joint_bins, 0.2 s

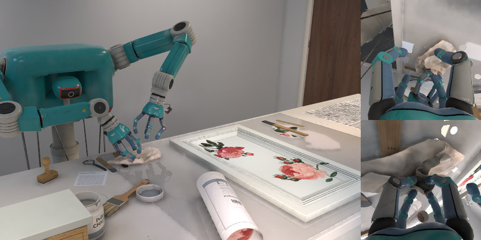R joints 69 15 -68 89 52 -63 36, 463 113 30, 30 48 -82, 55 62 56, 26, tips 0 -20 123, 20 0 123, 0 19 123, -20 0 123. L joints 104 67 -116 116 -64 41 110, 400 204 71, -3 -34 -94, 49 81 -31, 69, tips 0 41 123, 41 0 123, 0 -41 124, -41 0 123. Torso joints 480. Camera 1605 -476 566, -78 54 -30, 57 82 1

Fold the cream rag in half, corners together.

127 128 128 128 128 129 128 52 128 128 128 128 128 128 128 128 128 128 128 128 128 128 128 128 128 128 128 140 128 128 128 128 128 128 128 128 128 128 128 128 128
